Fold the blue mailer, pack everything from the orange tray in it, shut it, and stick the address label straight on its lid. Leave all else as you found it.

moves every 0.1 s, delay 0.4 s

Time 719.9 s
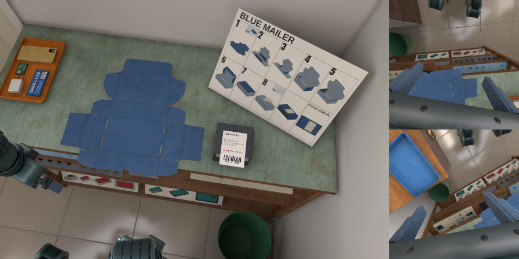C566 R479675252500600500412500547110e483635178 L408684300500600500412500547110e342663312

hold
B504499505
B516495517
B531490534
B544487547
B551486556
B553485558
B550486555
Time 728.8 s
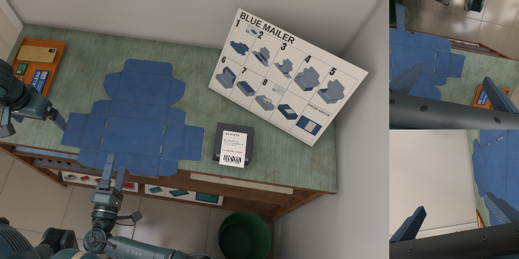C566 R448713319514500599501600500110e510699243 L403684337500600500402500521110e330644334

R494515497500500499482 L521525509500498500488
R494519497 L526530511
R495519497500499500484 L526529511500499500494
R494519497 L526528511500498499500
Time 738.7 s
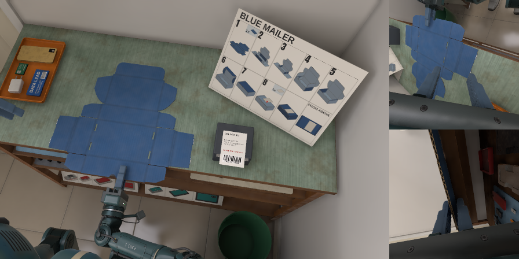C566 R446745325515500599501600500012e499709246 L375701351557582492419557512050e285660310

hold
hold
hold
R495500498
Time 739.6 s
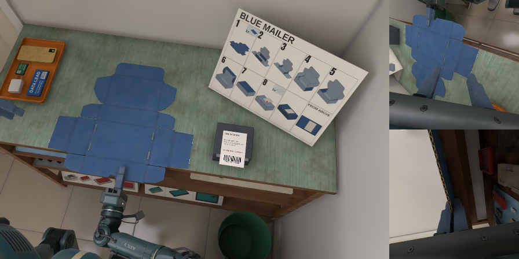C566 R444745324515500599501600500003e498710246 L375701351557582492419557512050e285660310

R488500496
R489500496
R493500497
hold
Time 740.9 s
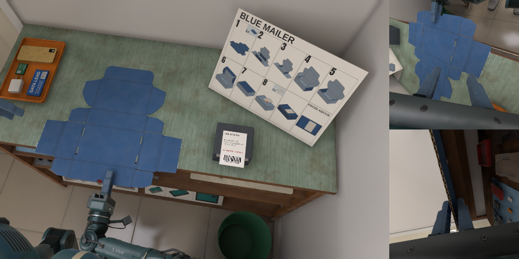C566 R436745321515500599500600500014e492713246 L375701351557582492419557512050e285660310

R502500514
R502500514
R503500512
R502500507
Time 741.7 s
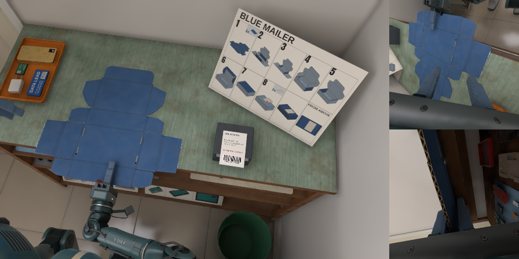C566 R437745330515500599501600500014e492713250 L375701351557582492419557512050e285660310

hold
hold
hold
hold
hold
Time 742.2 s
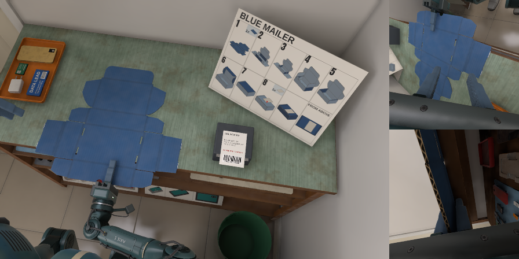C566 R437745330515500599500600500003e492713250 L375701351557582492419557512050e285660310

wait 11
R500495499495500500500
R500490498490500501500
R499487497488500502500
R499487498489500502500
R500487499489500502500
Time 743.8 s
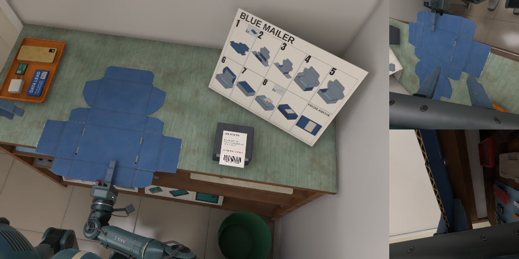C566 R437744330515503599500600497003e492713250 L375701351557582492419557512050e285660310

R501488499489500501500e509492505
R500489500489500501500
R500489501488500502500
R500489500487500502500
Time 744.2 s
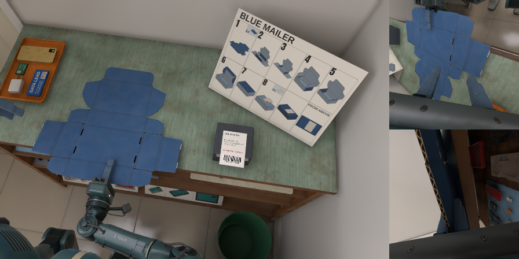C566 R437739329515520597497598480003e497710249 L375701351557582492419557512050e285660310

R499490500487500502500
R499491500488500502500
R500491502488499501500
R500491502487499501500
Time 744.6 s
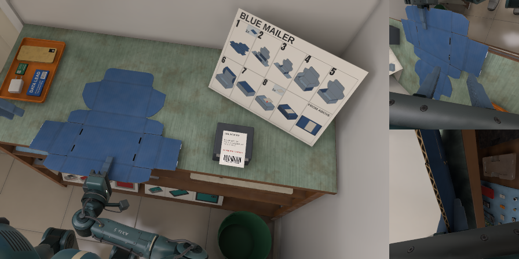C566 R437733329514536592495593464003e499707252 L375701351557582492419557512050e285660310

R500491502487500502500
R500492503487500502500
R501492504487500501500
R501492503487500501500
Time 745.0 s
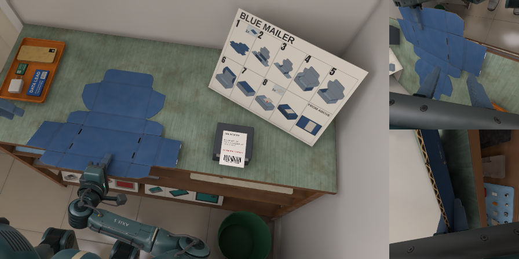C566 R437729329513551585493586449003e499706256 L375701351557582492419557512050e285660310

R501493503488500502500
R500496502491500501500
hold
hold
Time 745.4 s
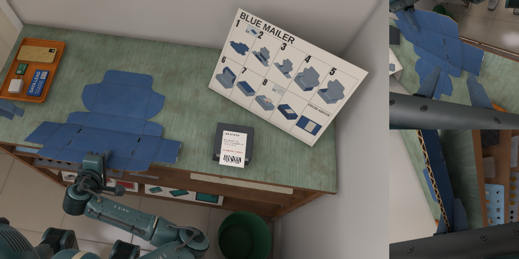C566 R437725331511566575491576435003e498704262 L375701351557582492419557512050e285660310

hold
hold
hold
hold
hold
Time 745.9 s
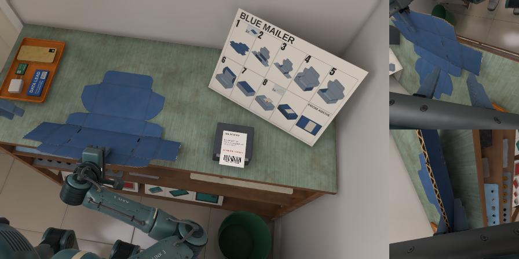C566 R437723331511570570489571431003e498703264 L375701351557582492419557512050e285660310

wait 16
R501498502494499500500
R501495504489499501500
R501493505487500502500
R501493505487500502500
R501494505487500501500
R501495505487500501500
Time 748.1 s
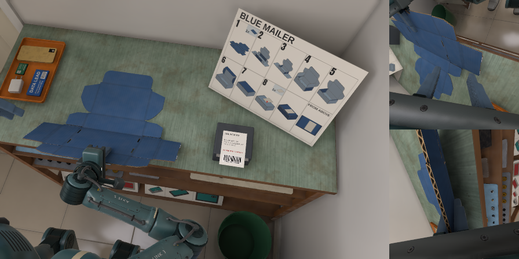C566 R437722332510573567489568428003e497702266 L375701351557582492419557512050e285660310

R501495506487500501500
R501495506487499501500
R501496507487499502500e495490517
R501497507487500502500e498485518
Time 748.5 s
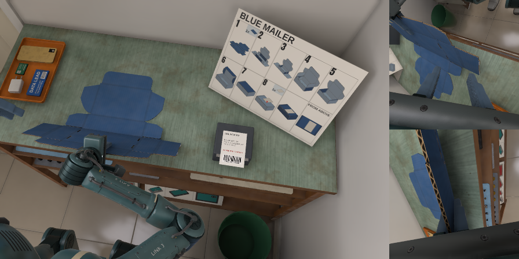C566 R438719334508584554487554417003e495700273 L375701351557582492419557512050e285660310

R501497507487500501500e500482519
R501497507487500501500e500481518
R501498507487500501500e500480517
R501498507487500501500e499480517
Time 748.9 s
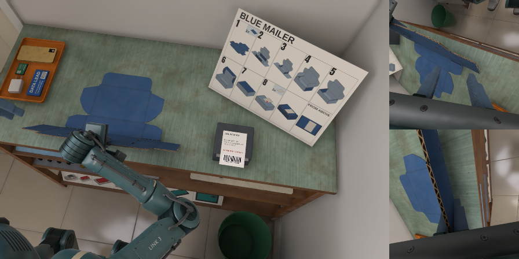C566 R438717338505592538486539409003e493696280 L375701351557582492419557512050e285660310

R501499507487500501500e498481516
R502500507487499501500e497481515
R502500507487499501500e497480514
R501500507487500501500e495481514
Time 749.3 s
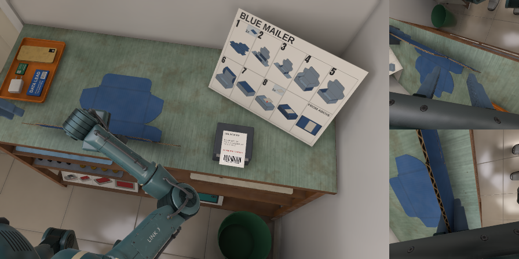C566 R438715341503598522485522404003e493687287 L375701351557582492419557512050e285660310

R501501507487500501500e493482514
R502502508487500501500e492483513
R502502508488500501500e491483513
R502502508488500501500e489483512
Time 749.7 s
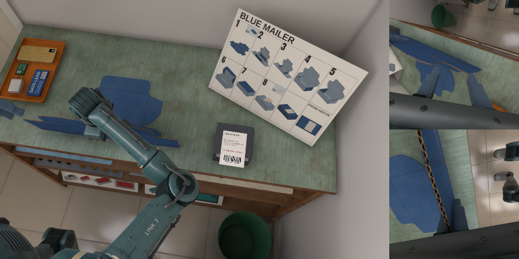C566 R439715344500600504486504401003e491679293 L375701351557582492419557512050e285660310

R503503509488500501500e486484513
R503503510488500501500
R502504510488501501500e478489513
R502505511488501501500
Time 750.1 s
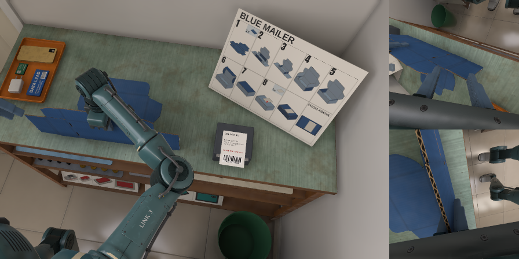C566 R440715348497599487486486402003e488671299 L375701351557582492419557512050e285660310

R502505511488500501500
R502505510489500500500
R501504505494500500500
R500502501
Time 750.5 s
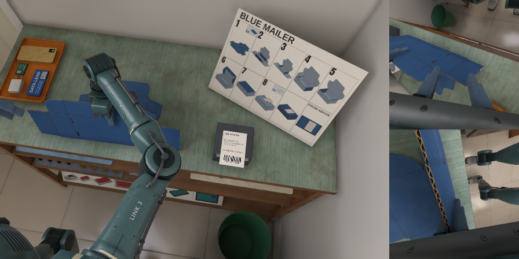C566 R441716353495595469486469406003e478666305 L375701351557582492419557512050e285659310

hold
hold
R500499494505499498500e522501494
R499496489511499497500
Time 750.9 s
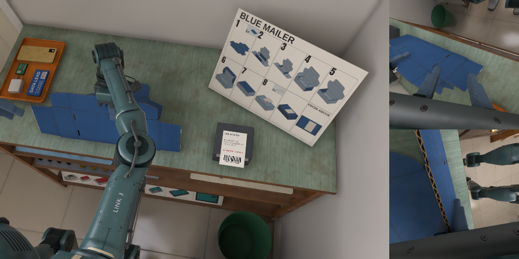C566 R441717356493590458486457411003e468664308 L375701351557582492419557512050e285659310

R499496485513500497500
R498496485513500497500
R498497487512500497500
R498498488512500497500
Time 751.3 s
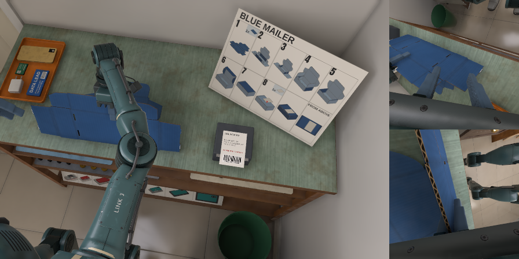C566 R441717355494593464487463408003e477665305 L375701351557582492419557512050e285660310

R498499489512500497500
R499500490513500497500
R499501490513500497500
R499501490512500497500
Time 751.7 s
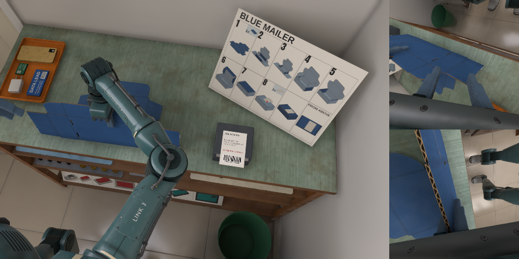C566 R440715349497599484485484402003e490667299 L375701351557582492419557512050e285660310

R499501490512500497500
R499502491513500497500
R499503491513500497500
R499504490513500497500
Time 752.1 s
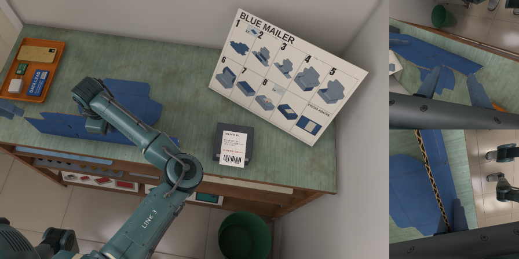C566 R439715344500600505485505401003e497668294 L375701351557582492419557512050e285660310

R499505490513500497500
R499505491512500497500
R499506492512500497500
R499507492513500497500
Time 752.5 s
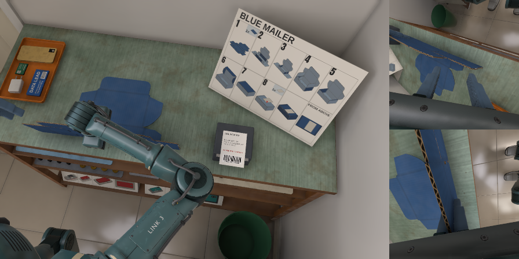C566 R439716340503597525486525404003e502670289 L375701351557582492419557512050e285660310

R499508492513500497500
R499507493512500497500
R499504495507500498500
hold
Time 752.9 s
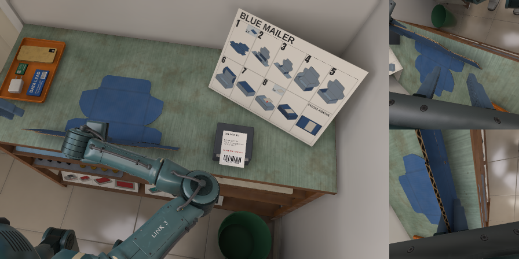C566 R438718336506590544487544411003e505673285 L375701351557582492419557512050e285660310

hold
R500505498505500498500
R499509495511500497500
R499510493513500497500
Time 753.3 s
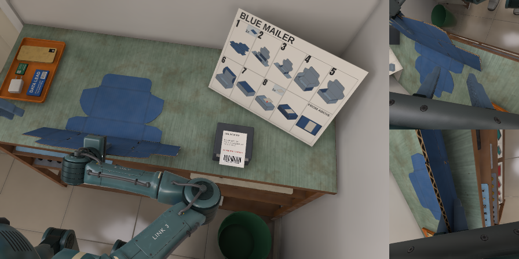C566 R438720333508582557488557419003e505675284 L375701351557582492419557512050e285660310

R499510495513500497500
R500510496513500497500e497511495
R500511495513500497500
R500511495513500497500
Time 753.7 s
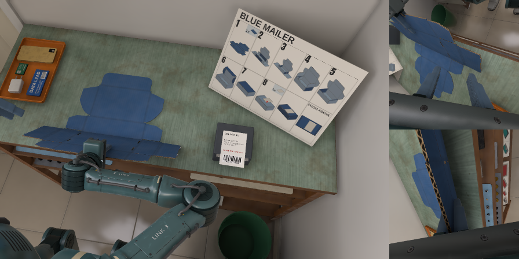C566 R437722332510575565489566426003e505679281 L375701351557582492419557512050e285660310

R499511496513500497500
R499511497513501497500
R500512497513500497500
R501513498513500497500
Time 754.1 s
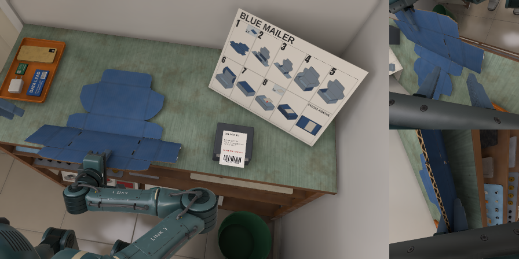C566 R437727330512559580491580441003e504685278 L375701351557582492419557512050e285660310

R501514499513500498500e492512497
R500514500513500498500
R500514500513500497500
R500513500512500497500
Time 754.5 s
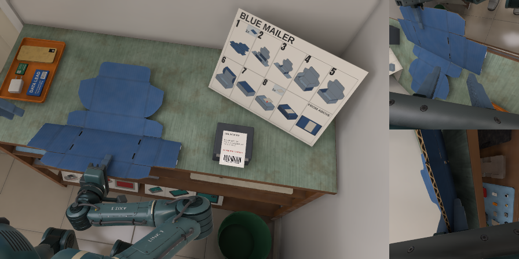C566 R437732328513541590495591459003e502691275 L375701351557582492419557512050e285660310

R500512501510500498500
R500511502509500498500
R500510502509500498500
R500510502508500498500
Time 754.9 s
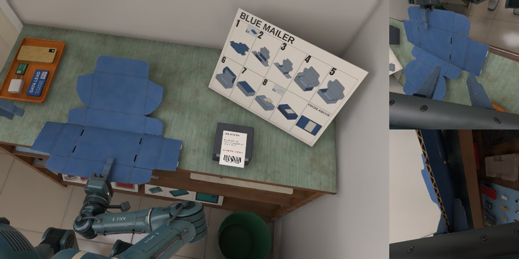C566 R437738328514521597498598479003e497697274 L375701351557582492419557512050e285660310

R500508502507500498500
R500505501504500499500
hold
hold
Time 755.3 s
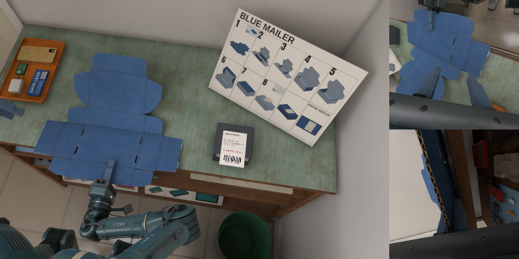C566 R437743329515506599500600494003e493701273 L375701351557582492419557512050e285660310

R500500500500500500500 L502504507496496497497
L504507513491491494493
L505508516490489493500
L505508516490489494497
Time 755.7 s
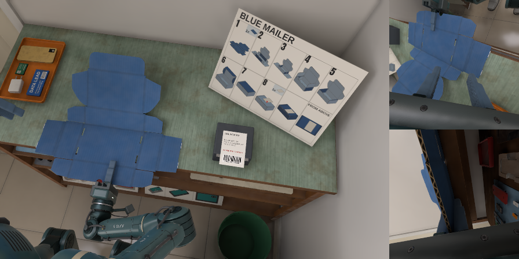C566 R437745329515501599501600499003e491703273 L375701351557582492419557512050e285660310

L504507517490488494500
R500500500501500500500 L504508516490488494496
L504508516490489493500
L504508516490489493497
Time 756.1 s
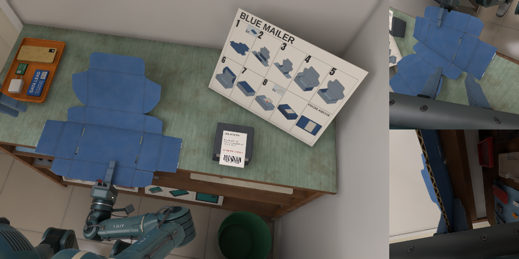C566 R437745329514501599501600499003e491703273 L377704357564576490423564495040e287663311

L504508516491489494500
L504508515491489494496
L504508516490488493500e506506502
L504508516490488493497
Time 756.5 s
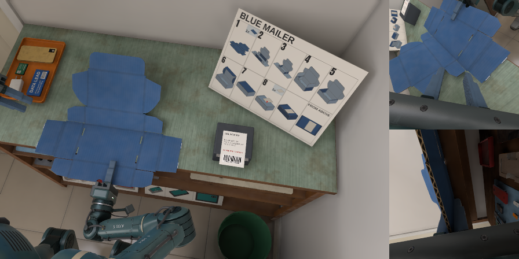C566 R437745329514500599501600500003e491703273 L378707364573567490433569472033e290667312

L504508516490489494500
L504508516490489494496
L504508517491489494500
L505508517491489493496
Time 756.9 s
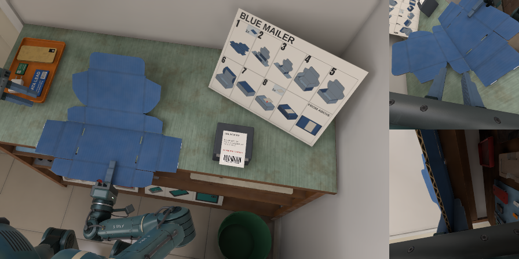C566 R437745329515500599501600500003e491702273 L380711371581559494447569451026e292670314

L505508516490488493500
L505508516490488494496
L506509517490489494500
L507510518490489493496
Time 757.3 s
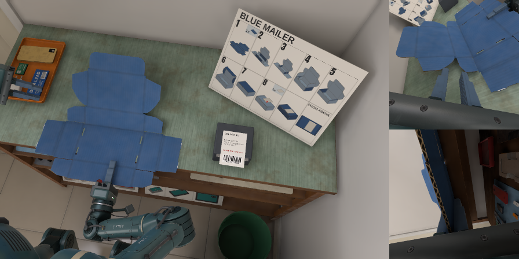C566 R437745329514500599500600500003e491703273 L382714378587550500463564433018e297675315

L509512518490488493500
L511512518491489494497
L516515519493491495500
L522517518495494497495
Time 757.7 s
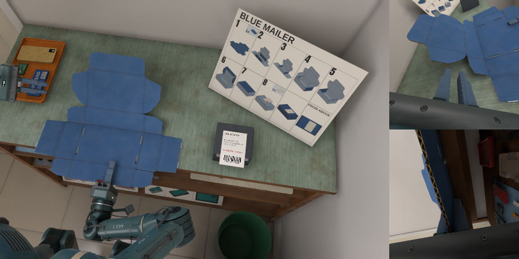C566 R437745329514500599500600500003e491702273 L384718385591542508482556419010e302680316

L529516512497497499500
L534511506
L537507499500499500500
L534503496
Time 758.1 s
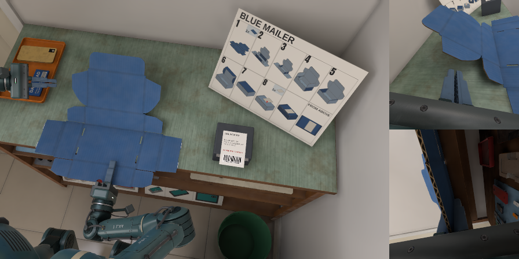C566 R437745329514500599500600500003e491702273 L390725393592535517499546411000e313685319

L521501496
R500500500
hold
hold
